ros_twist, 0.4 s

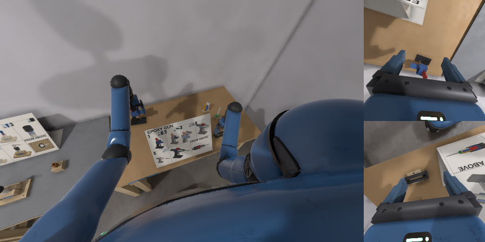R 398 -459 156, -5 6 -100, 18 98 5, 94. L 636 44 317, 0 0 -100, 0 100 0, 94. Base. Camera 96 -28 925, 52 -22 -82, -39 -92 0

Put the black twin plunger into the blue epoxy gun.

right_twist: {linear: {x: 0.003, y: -0.032, z: -0.019}, angular: {x: 0.17, y: 0.14, z: -0.49}}
right_gripper: {position: 0.090}
left_twist: {linear: {x: 0.000, y: 0.000, z: 0.000}, angular: {x: 0.00, y: 0.00, z: 0.00}}
left_gripper: {position: 0.094}
cmd_vel: {linear: {x: 0.000, y: 0.000}, angular: {z: 0.000}}
